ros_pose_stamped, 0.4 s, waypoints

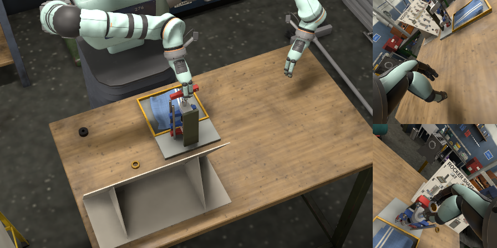R 477 48 226, 0 4 -100, 99 -13 -1, 22, tips 13 21 104, 18 56 106, 3 55 105. L 433 459 103, 0 0 -100, -64 77 0, 40, tips 13 -13 104, 18 -65 105, 3 -66 105. Base. Camera 1533 -394 1549, -56 24 -79, 40 92 -1
right_pose: {position: {x: 0.4773, y: 0.0484, z: 0.2261}, orientation: {x: -0.753, y: -0.658, z: -0.011, w: 0.015}}
right_gripper: {position: 0.0223}
right_thumb: {thumb_x: 0.0129, thumb_y: 0.0209, thumb_z: 0.1040}
right_index: {index_x: 0.0177, index_y: 0.0565, index_z: 0.1055}
right_middle: {middle_x: 0.0030, middle_y: 0.0552, middle_z: 0.1048}
left_pose: {position: {x: 0.4331, y: 0.4594, z: 0.1029}, orientation: {x: -0.341, y: 0.940, z: 0.000, w: 0.001}}
left_gripper: {position: 0.0404}
left_thumb: {thumb_x: 0.0127, thumb_y: -0.0126, thumb_z: 0.1045}
left_index: {index_x: 0.0181, index_y: -0.0654, index_z: 0.1053}
left_middle: {middle_x: 0.0033, middle_y: -0.0658, middle_z: 0.1053}
base: {forward: 0.0000, left: 0.0000, turn_left: 0.000}

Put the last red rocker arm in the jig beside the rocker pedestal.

right_pose: {position: {x: 0.4770, y: 0.0456, z: 0.2237}, orientation: {x: -0.755, y: -0.656, z: -0.009, w: 0.014}}
right_gripper: {position: 0.0077}
right_thumb: {thumb_x: 0.0137, thumb_y: 0.0340, thumb_z: 0.1008}
right_index: {index_x: 0.0171, index_y: 0.0456, index_z: 0.1026}
right_middle: {middle_x: 0.0034, middle_y: 0.0516, middle_z: 0.1033}
left_pose: {position: {x: 0.4331, y: 0.4601, z: 0.1026}, orientation: {x: -0.341, y: 0.940, z: 0.000, w: 0.001}}
left_gripper: {position: 0.0403}
left_thumb: {thumb_x: 0.0127, thumb_y: -0.0119, thumb_z: 0.1045}
left_index: {index_x: 0.0180, index_y: -0.0653, index_z: 0.1052}
left_middle: {middle_x: 0.0033, middle_y: -0.0659, middle_z: 0.1053}
base: {forward: 0.0001, left: -0.0002, turn_left: 0.000}
